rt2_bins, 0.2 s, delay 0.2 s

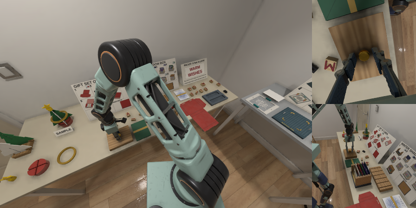R 312 378 54, 0 -1 -100, -92 -39 1, 43. Base. Camera -3 131 737, 65 -3 -76, -5 -100 0

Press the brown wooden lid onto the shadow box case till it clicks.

0 128 128 128 128 128 128 249 128 128 128
